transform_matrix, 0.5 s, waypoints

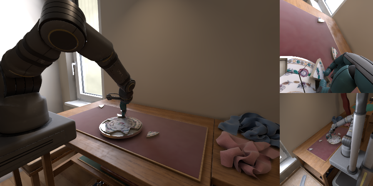R 423 -132 821, -5 -1 -100, 80 59 -5, 5, tips 14 25 91, 15 48 92, 6 36 62. Base. Camera -101 -534 1096, 85 49 -22, 50 -87 1
matrix: -0.594 0.803 -0.054 0.423 0.804 0.594 -0.011 -0.132 0.024 -0.050 -0.998 0.821; gripper: 0.005; thumb: 0.014 0.025 0.091; index: 0.015 0.048 0.092; middle: 0.006 0.036 0.062
base: 0.000 0.000 0.000

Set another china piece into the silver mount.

matrix: -0.419 0.903 -0.096 0.436 0.907 0.413 -0.077 -0.145 -0.030 -0.120 -0.992 0.847; gripper: 0.027; thumb: 0.013 0.012 0.091; index: 0.013 0.066 0.092
